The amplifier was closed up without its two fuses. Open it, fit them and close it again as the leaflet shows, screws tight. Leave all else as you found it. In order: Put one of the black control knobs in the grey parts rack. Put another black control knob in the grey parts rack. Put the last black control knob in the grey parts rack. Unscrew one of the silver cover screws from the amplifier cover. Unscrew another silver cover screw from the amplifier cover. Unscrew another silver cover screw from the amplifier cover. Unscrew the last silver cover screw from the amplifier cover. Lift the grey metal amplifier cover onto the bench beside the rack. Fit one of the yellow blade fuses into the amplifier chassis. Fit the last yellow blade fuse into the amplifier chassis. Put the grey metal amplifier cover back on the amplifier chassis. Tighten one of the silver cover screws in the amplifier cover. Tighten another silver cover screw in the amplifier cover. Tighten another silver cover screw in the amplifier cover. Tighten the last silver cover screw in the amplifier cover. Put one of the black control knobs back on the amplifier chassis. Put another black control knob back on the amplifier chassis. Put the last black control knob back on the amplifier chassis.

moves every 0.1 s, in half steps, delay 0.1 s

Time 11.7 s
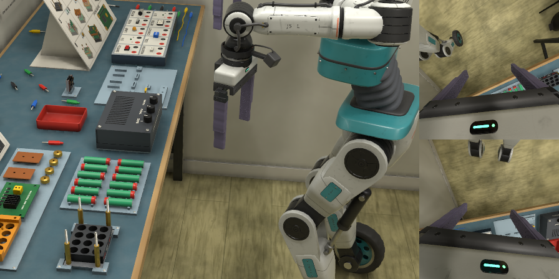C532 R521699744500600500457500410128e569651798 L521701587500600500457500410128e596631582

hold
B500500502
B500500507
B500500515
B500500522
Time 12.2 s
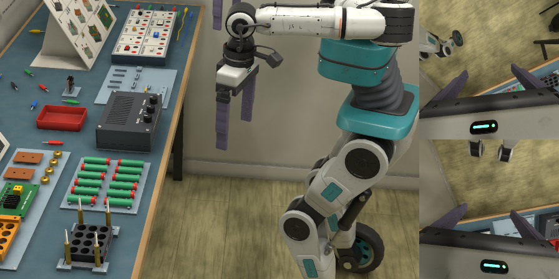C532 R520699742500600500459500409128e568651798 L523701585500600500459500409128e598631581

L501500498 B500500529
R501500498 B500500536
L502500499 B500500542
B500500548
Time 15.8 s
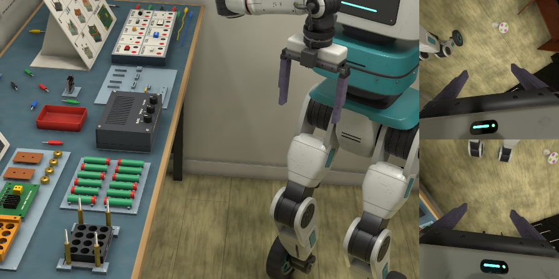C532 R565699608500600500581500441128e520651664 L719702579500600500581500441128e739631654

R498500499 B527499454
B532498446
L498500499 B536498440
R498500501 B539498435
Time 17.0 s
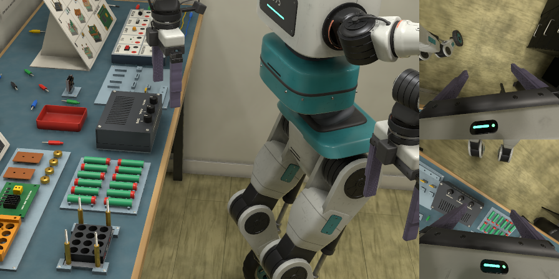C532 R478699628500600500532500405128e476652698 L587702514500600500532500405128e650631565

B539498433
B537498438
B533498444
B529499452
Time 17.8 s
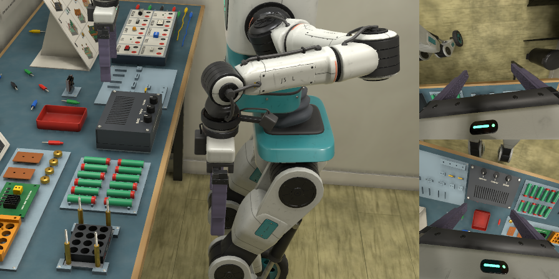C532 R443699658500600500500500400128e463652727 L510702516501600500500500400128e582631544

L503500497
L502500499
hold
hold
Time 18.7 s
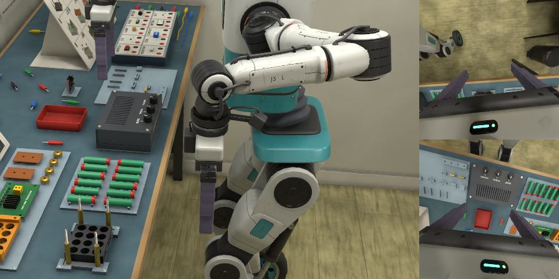C532 R442699659500600500499500400128e462652728 L508701516500600500499500400128e578631543

R600566528500392500460e504516547 L423506589
R599564524501392498500e504532538 L423506587
R584562518501408498460 L424506585
R564560515501430498460 L424506585
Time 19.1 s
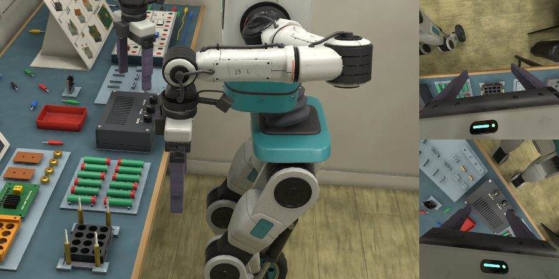C532 R462712664499600500569500428092e463653739 L491702534500600499499499400128e566633537

R537538510501462498460 L424506585
R514512504501488498460 L424506585
R500500500501498498460 L424506585
R498500499500500500480 L423506587
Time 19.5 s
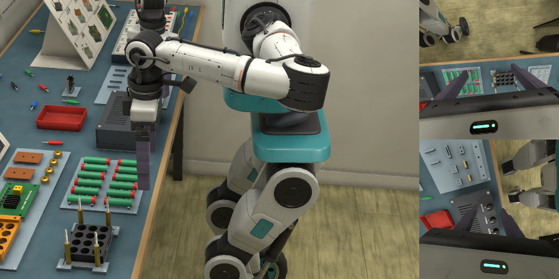C532 R471720666500600500589500455056e464658741 L474704553500600499499499400128e545643530

R500500500 L421506587
L421506587e372570532
L423506587e381540543
L423506587e398510543
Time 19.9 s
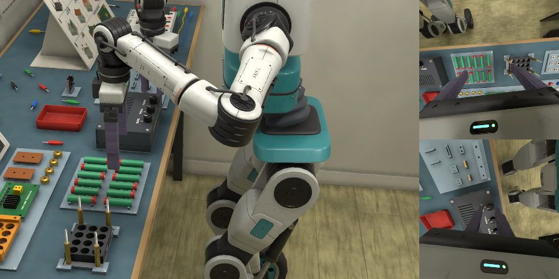C532 R471720666500600500589500455036e464658741 L457705572500600500499500400128e516662533

L425506588e407484546
L429504581e419478547
L456502548e453488531
L486502515
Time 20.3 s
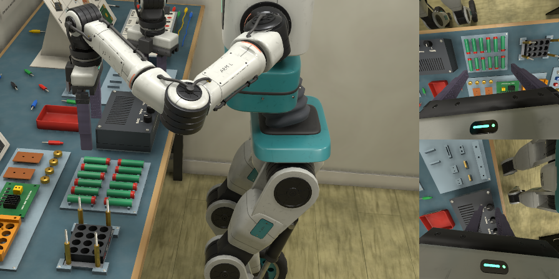C532 R471720666500600500589500455036e464658741 L440706591501600499499499400128e494661544

hold
hold
hold
hold
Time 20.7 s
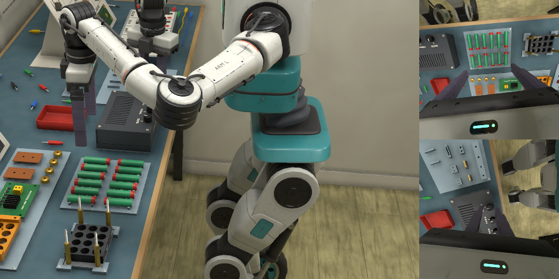C532 R471720666500600500589500455036e464658741 L439706593500600500499500400128e492660545

R502512501
R502524501
R502528501
R502524501
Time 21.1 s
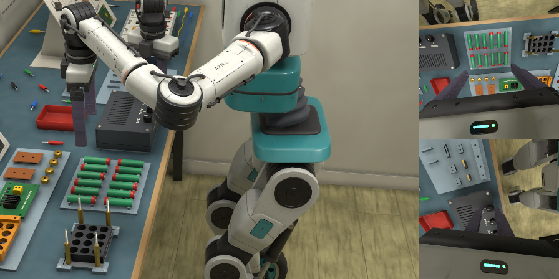C532 R471724666500600500589500455036e464660741 L439706593500600500499500400128e492660545

R500514500
hold
hold
hold
R500500500500500500464
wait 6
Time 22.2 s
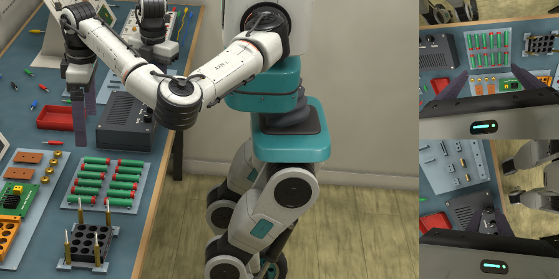C532 R471726666500600500589500455036e464662741 L439706593500600500499500400128e492660545

hold
hold
hold
R500496500
R500488500
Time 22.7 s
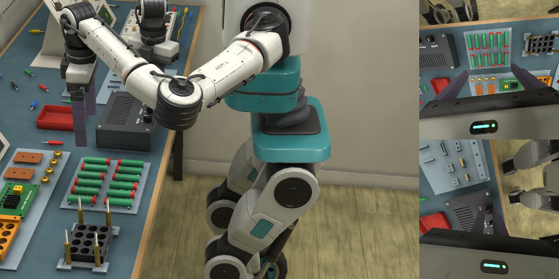C532 R471726666500600500589500455020e464662741 L439706593500600500499500400128e492660545

R500474500
R500462500
R501462521
R505474559
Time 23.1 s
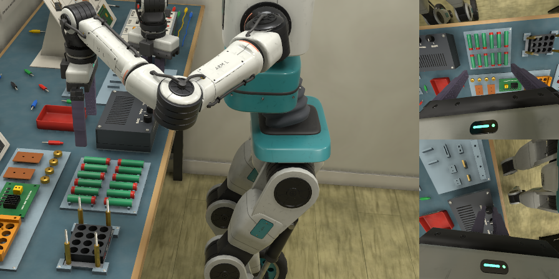C532 R471721666499600500589501455020e464659741 L439706593500600500499500400128e492660545

R509490593
R510506612
R510516618
R510520618
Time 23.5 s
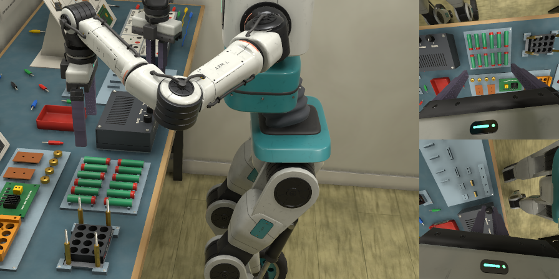C532 R473718685499600499589500455020e470658760 L439706593500600500499500400128e492661545

R510522618e584500607
R508524620e599494604
R508524620
R510524618
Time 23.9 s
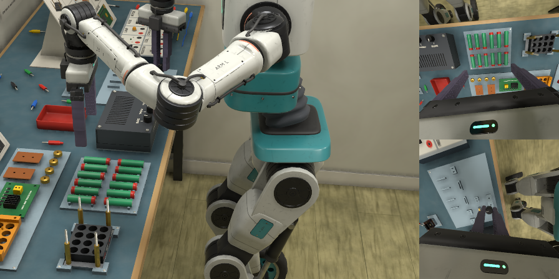C532 R474723711499600499589500455020e489659785 L439706593500600500499500400128e492660545

R509526614
R509534608
R505546584
R501562544
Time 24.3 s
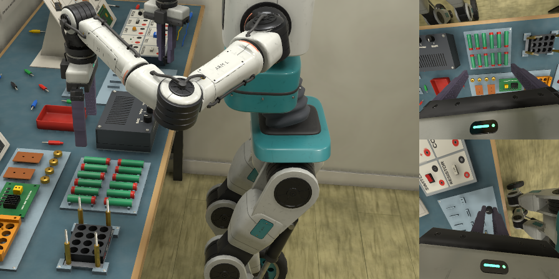C532 R476729736500600499589500455020e516658801 L439706593500600500499500400128e492661545

R501560513
R499538502
R498516499
hold
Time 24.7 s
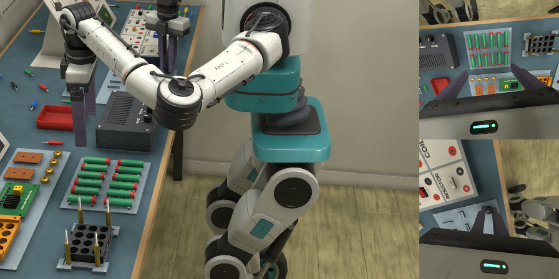C532 R477740742500600500589500455020e520660802 L439706593500600500499500400128e492661545

hold
R500502500500500500516
hold
hold
hold
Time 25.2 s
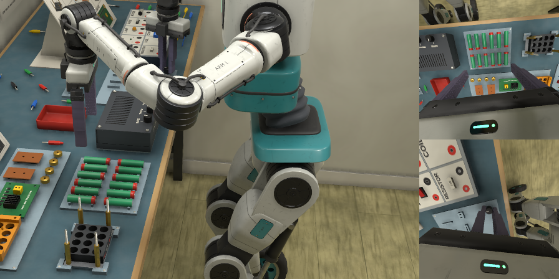C532 R477741742500600500589500455020e520660802 L439706593500600500499500400128e492661545

hold
hold
R501496498
R501476498
R499452498
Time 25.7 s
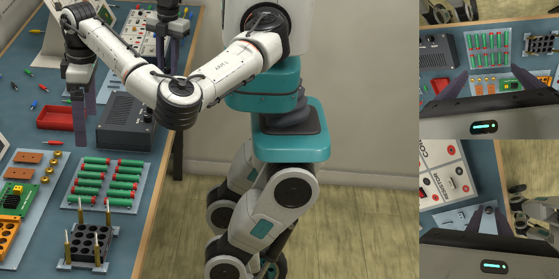C532 R477742742500600500589500455036e520660802 L439706593500600500499500400128e492661545

R498434485
R497428464
R495444431e426494476
R493466401e389500457
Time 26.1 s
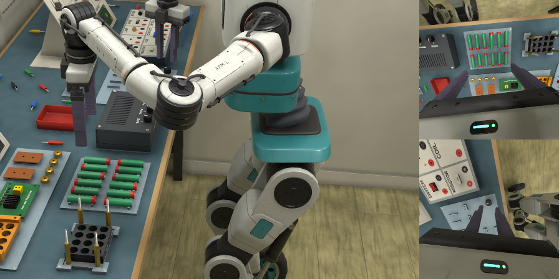C532 R476728738499600500589501455036e517658801 L439706593500600500499500400128e492661545

R492480388e374502436
R493482386e380508423
R493480386e389504411
R493482386e401500404
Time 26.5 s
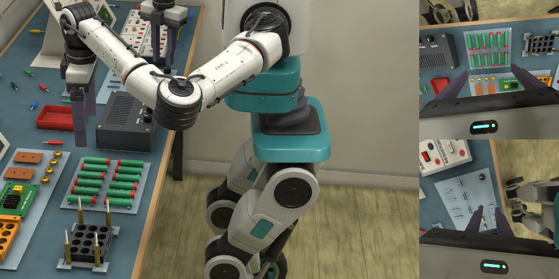C532 R475722715499600501589501455036e492658788 L439706593500600500499500400128e492660545

R493484386498500499500e414496395
R493486386e427492392
R491490386
R489494385
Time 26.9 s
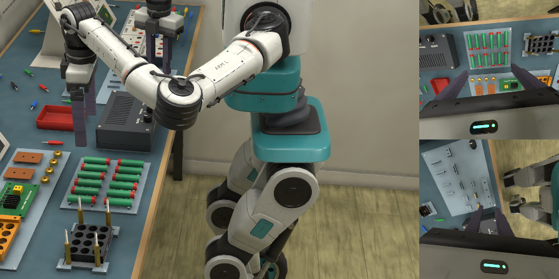C532 R473719693500600501589500454036e472657764 L439706593500600500499500400128e492661545

R491498386
R490502388
R490512402
R493520424
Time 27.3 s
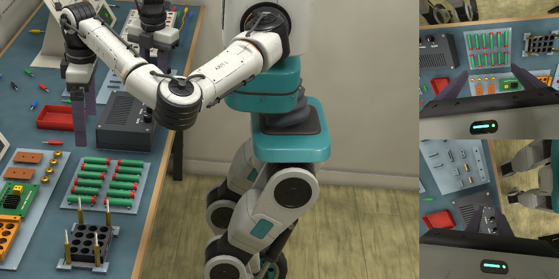C532 R471718664500600501589500454036e463657738 L439706593500600500499500400128e492661545

R495516457
R497506487
hold
hold
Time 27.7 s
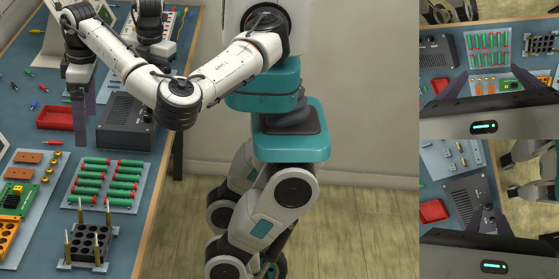C532 R470720653500600501589500454036e462658728 L439706593500600500499500400128e492661545

R500512500
R500524500
R499528502
R499524502
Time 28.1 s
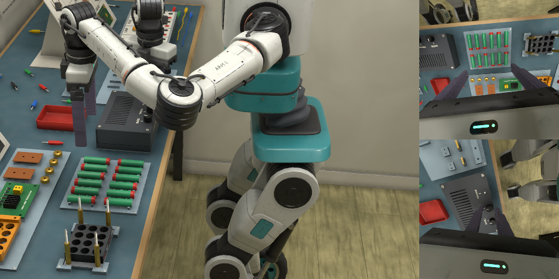C532 R471723654500600500589500455036e462660728 L439706593500600500499500400128e492661545

R500512500
hold
R500500500
hold
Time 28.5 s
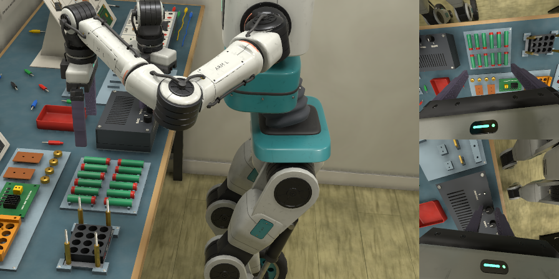C532 R471726654500600500589500455036e463661728 L439706593500600500499500400128e492661545

R500500500500500500464
hold
hold
hold
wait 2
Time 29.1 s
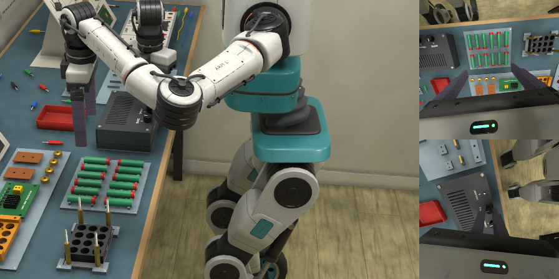C532 R471726654500600500589500455020e463661728 L439706593500600500499500400128e492661545

hold
R500492500
R500484500
R500468500
R500460506
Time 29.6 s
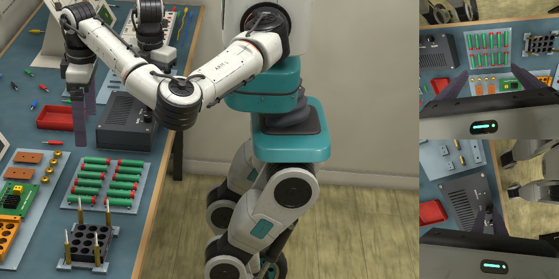C532 R471724654500600500589500455020e463661728 L439706593500600500499500400128e492661545

R501464535e500474531
R505476569
R509492593
R509504606
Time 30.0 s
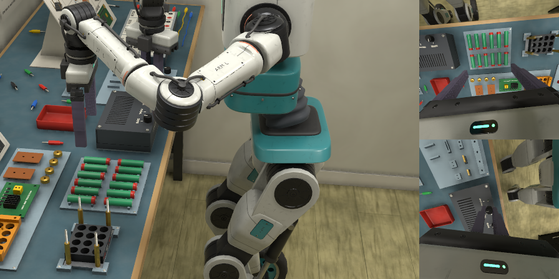C532 R471717664499600499589500455020e463656736 L439706593500600500499500400128e492661545

R511512608
R510514610
R508516610
R508520610
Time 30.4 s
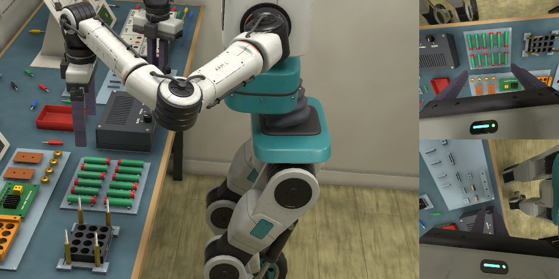C532 R473719688499600499589500454020e470658761 L439706593500600500499500400128e492661545

R509522608e577502601
R507524607e587498593
R507524607e597500586
R508526605e604496577
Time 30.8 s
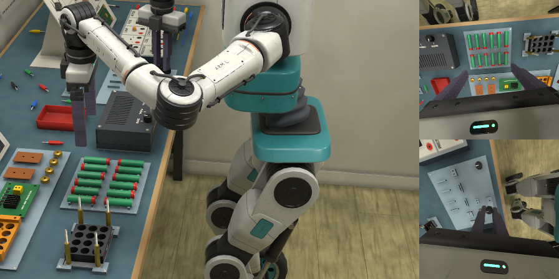C532 R475724713500600499589500455020e487659784 L439706593500600500499500400128e492660545

R505534599
R505544582
R503554550
R501560519
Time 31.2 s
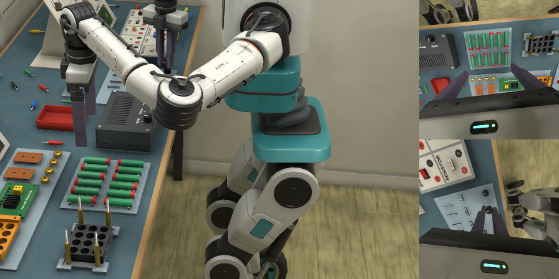C532 R476733732500600499589500455020e509659798 L439706593500600500499500400128e492661545

R499546504
R500526500
hold
R500502500
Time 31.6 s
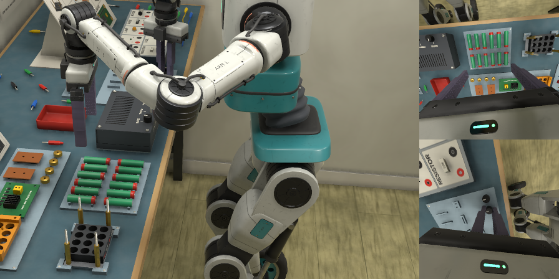C532 R476741734500600500589500455020e511662799 L439706593500600500499500400128e492661545

hold
hold
R500502500500500500516
hold
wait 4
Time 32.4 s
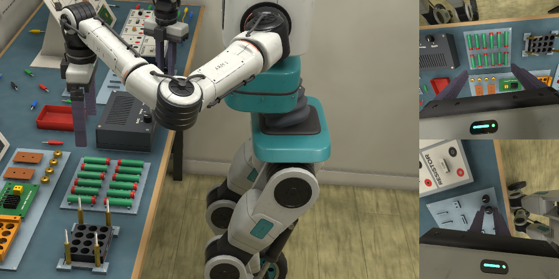C532 R476741734500600500589500455036e511662799 L439706593500600500499500400128e492661545

R500486500
R500464500
R499442489
R499426473
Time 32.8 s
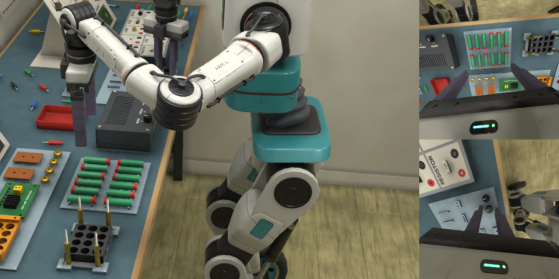C532 R476738734500600500589500455036e512661799 L439706593500600500499500400128e492661545

R496432445
R494454412e400490447
R492472388
R492476382
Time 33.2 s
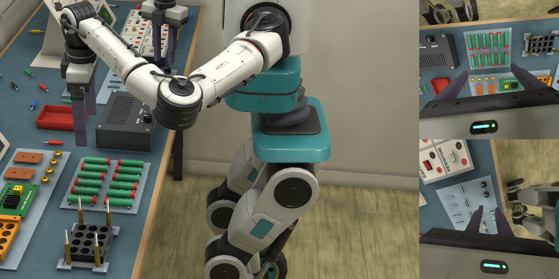C532 R475724721499600500589500455036e499658793 L439706593500600500499500400128e492661545

R492478382
R491480384
R492484382
R492488382
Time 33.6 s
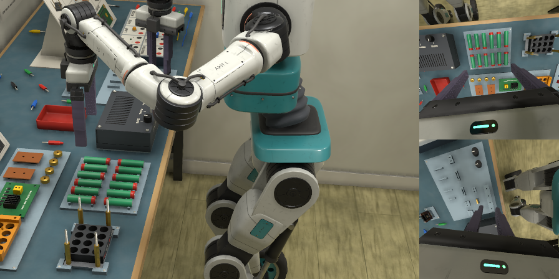C532 R474720698500600501589500455036e475658770 L439706593500600500499500400128e492661545

R490492380
R490498380
R490500382e476492386
R488500381e487488385
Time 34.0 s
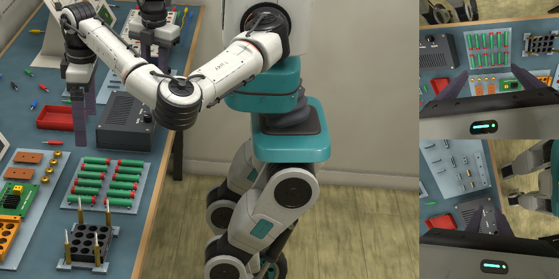C532 R472717669500600501589500454036e464657742 L439706593500600500499500400128e492661545

R488508389
R489518406
R493520438
R496510474
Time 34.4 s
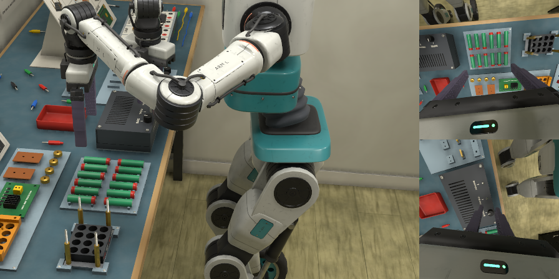C532 R470719645500600501589500454036e463656719 L439706593500600500499500400128e492660545

R497504495
hold
hold
R498512499
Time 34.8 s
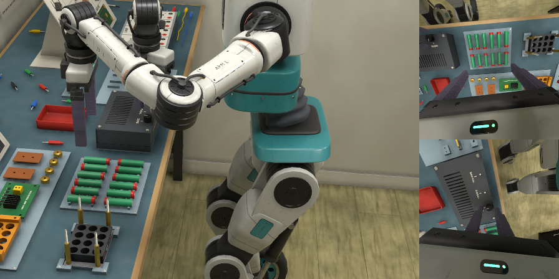C532 R470720641500600500589500455036e463657716 L439706593500600500499500400128e492660545

R498524499
R500528500
R500524500
R499514502
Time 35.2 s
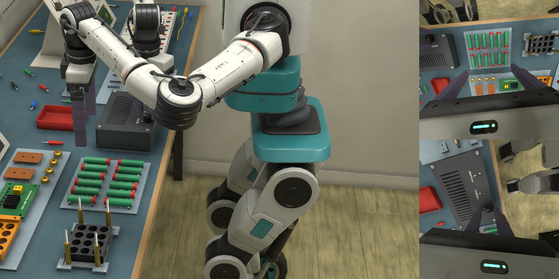C532 R469724641500600500589500455036e463659716 L439706593500600500499500400128e492660545

hold
R500500500
hold
R500500500500500500464 L500500500500500500460
L500500500500500500460
L500500500500500500460
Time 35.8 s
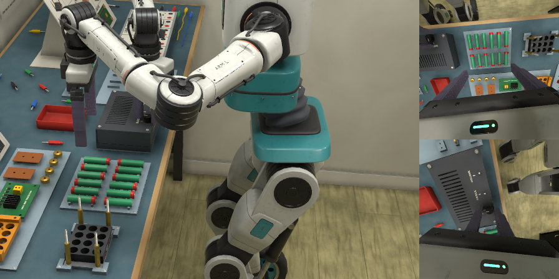C532 R469726641500600500589500455036e463660716 L439706593500600500499500400128e492660545

hold
L500500500500500500460
L500500500500500500460
L500500500500500500460
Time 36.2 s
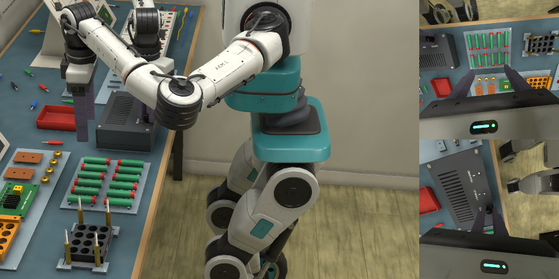C532 R470726641500600500589500455020e463660716 L439706593500600500499500400088e492660545

L500500500500500500460
L500500500500500500460
L500500500500500500462
hold
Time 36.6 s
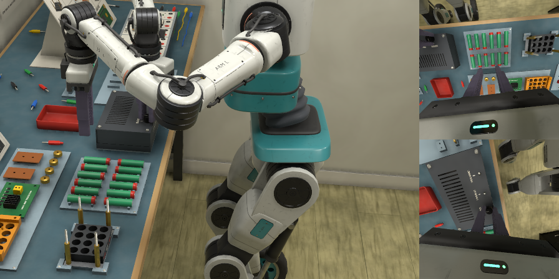C532 R470726641500600500589500455020e463660716 L439706593500600500499500400027e492660545

hold
R500498500 L501502504500506500500
R500492500 L514504518500532500500e501486498
R500482500 L529506532500560500500e501484498
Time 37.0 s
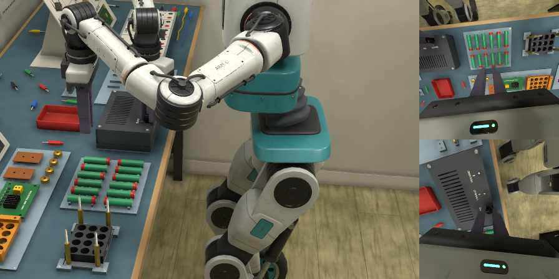C532 R470726641500600500589500455020e463660716 L439707594500600500494500400018e492661545

R500466500 L537504541500572500500
R500460506 L537506541500574500500
R503464536 L535508540500572500500
R506474572 L535508540501572498500
